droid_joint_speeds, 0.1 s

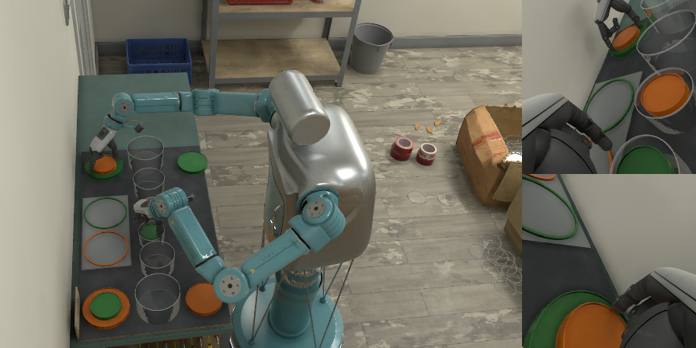R joints 72 39 -49 54 79 -62 -32, 665 -331 34, 1 1 -100, 82 57 2, 55, tips 15 0 124, 15 96 126, 6 43 73. L joints 65 20 -52 100 49 -81 15, 535 21 89, 1 -1 -100, -71 71 -1, 47, tips 14 -2 124, 14 -83 126, 6 -45 63. Torso joints 268. Base. Camera 567 1257 1515, -20 -69 -69, -98 19 10

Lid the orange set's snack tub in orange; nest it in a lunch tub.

[0.03, 0.03, 0.00, 0.05, 0.00, -0.05, 0.04, 0.59, 0.001, 0.023, -0.003, 0.001, -0.023, -0.005, 0.000, 0.001, -0.015, 0.17, 0.24, 0.24, -0.22, 0.37, -0.04, -0.40, 0.32, 0.000, 0.034, -0.005, 0.004, -0.050, -0.004, 0.000, 0.007, 0.020, 0.000, 0.000, 0.000, 0.00]
